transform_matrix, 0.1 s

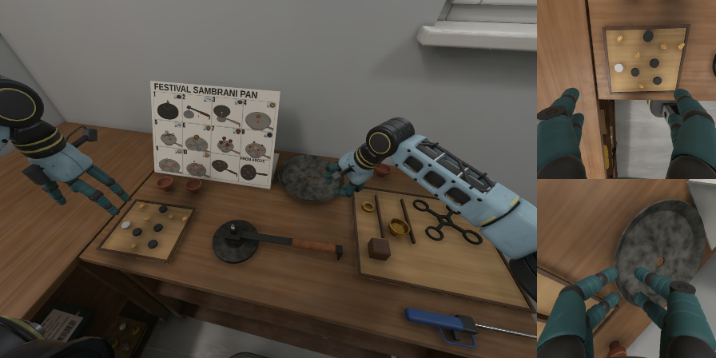R 596 -92 71, 25 25 -93, 66 66 36, 19, tips 19 -18 131, 19 17 131, -19 18 131, -19 -18 131. L 343 455 166, 0 0 -100, 0 -100 0, 112, tips 19 66 131, 19 -66 131, -19 -66 131, -19 66 131. Base. Head 12 45. Camera 133 18 522, 69 15 -71, 21 -98 0
right matrix: -0.705 0.662 0.255 0.596 0.709 0.659 0.250 -0.092 -0.002 0.357 -0.934 0.071; gripper: 0.019; thumb: 0.019 -0.018 0.131; index: 0.019 0.017 0.131; middle: -0.019 0.018 0.131; ring: -0.019 -0.018 0.131
left matrix: 1.000 0.000 -0.002 0.343 0.000 -1.000 -0.002 0.455 -0.002 0.002 -1.000 0.166; gripper: 0.112; thumb: 0.019 0.066 0.131; index: 0.019 -0.066 0.131; middle: -0.019 -0.066 0.131; ring: -0.019 0.066 0.131
base: 0.000 0.000 0.000
head: 0.210 0.784

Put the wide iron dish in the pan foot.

right matrix: -0.706 0.661 0.255 0.596 0.709 0.660 0.250 -0.092 -0.003 0.357 -0.934 0.071; index: 0.019 0.018 0.131; middle: -0.019 0.018 0.132
left matrix: 1.000 -0.009 -0.001 0.344 -0.009 -1.000 -0.012 0.455 -0.001 0.012 -1.000 0.164
